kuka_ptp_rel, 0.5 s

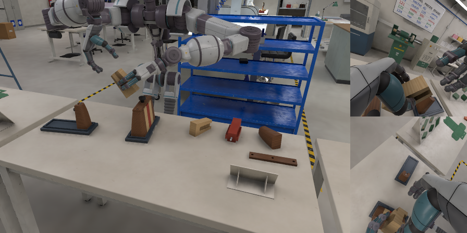R joints 105 25 -78 94 91 -101 152, 685 61 343, -8 61 -79, 10 -78 -62, 94, tips 21 0 153, 30 115 155, 6 115 154. L joints 82 68 -79 119 53 -23 96, 677 145 254, 11 -83 -55, -99 -13 1, 38, tips 21 -30 152, 30 -88 154, 6 -88 154. Torso joints 528. Base. Camera 1639 748 627, -84 -31 -44, -35 94 1

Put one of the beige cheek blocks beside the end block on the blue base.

R: PTP_REL {A1 -2.65, A2 -4.31, A3 -1.32, A4 -2.18, A5 -1.38, A6 1.56, A7 3.91}
R: GRIP(66.8)
R: SET_thumb({thumb_x 0.1, thumb_y 14.5, thumb_z 0.0})
R: SET_index({index_x 0.0, index_y -15.9, index_z 0.0})
R: SET_middle({middle_x 0.0, middle_y -15.3, middle_z 0.0})
L: PTP_REL {A1 -0.01, A2 -0.03, A3 0.05, A4 0.04, A5 -0.08, A6 -0.08, A7 0.07}
L: GRIP(23.0)
